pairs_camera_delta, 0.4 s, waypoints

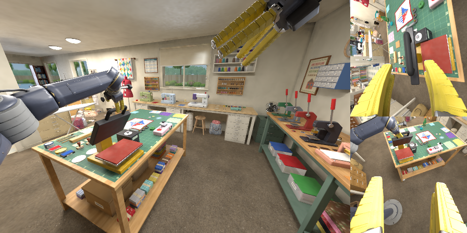R 143 -155 308, -53 46 71, 75 -14 65, 110. L -379 -75 737, -37 42 82, 68 73 -6, 74. Camera 1528, 0 -95 -32

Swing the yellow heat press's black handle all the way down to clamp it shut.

R: position x=+0 y=+0 z=+0 | L: position x=-23 y=+27 z=+50 rotation rx=+0.2 ry=-0.4 rz=+0.2 grip=-22
